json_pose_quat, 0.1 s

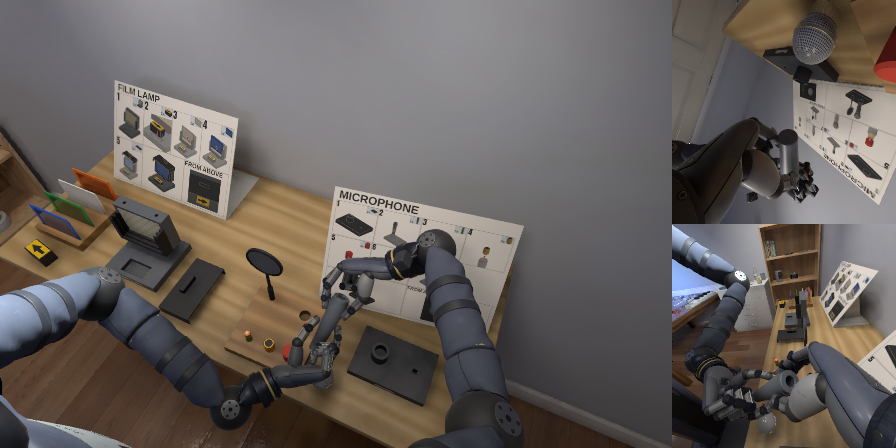R 492 -91 1027, -68 18 -71, 25 97 1, 25, tips 14 26 124, 25 66 126, 5 67 125, -10 41 56, -22 42 51. L 457 -83 997, 95 0 31, -12 92 37, 19, tips 17 -24 124, 18 -70 126, 6 -45 62, -10 -43 56, -22 -42 51. Camera 136 -241 1776, 57 25 -78, 41 -91 1
{"right": {"position": [0.492, -0.091, 1.027], "rotation": [0.376, -0.114, -0.918, -0.050], "gripper": 0.025, "thumb": [0.014, 0.026, 0.124], "index": [0.025, 0.066, 0.126], "middle": [0.005, 0.067, 0.125], "ring": [-0.010, 0.041, 0.056], "little": [-0.022, 0.042, 0.051]}, "left": {"position": [0.457, -0.083, 0.997], "rotation": [0.793, 0.114, 0.576, 0.161], "gripper": 0.019, "thumb": [0.017, -0.024, 0.124], "index": [0.018, -0.070, 0.126], "middle": [0.006, -0.045, 0.062], "ring": [-0.010, -0.043, 0.056], "little": [-0.022, -0.042, 0.051]}}

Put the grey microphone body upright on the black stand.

{"right": {"position": [0.492, -0.091, 1.028], "gripper": 0.010, "thumb": [0.018, 0.058, 0.112], "index": [0.021, 0.046, 0.119], "middle": [0.005, 0.051, 0.118], "ring": [-0.010, 0.043, 0.056], "little": [-0.022, 0.042, 0.050]}, "left": {"gripper": 0.037, "thumb": [0.016, -0.010, 0.124], "index": [0.016, -0.087, 0.125], "middle": [0.006, -0.043, 0.069], "ring": [-0.010, -0.042, 0.060], "little": [-0.022, -0.041, 0.054]}}
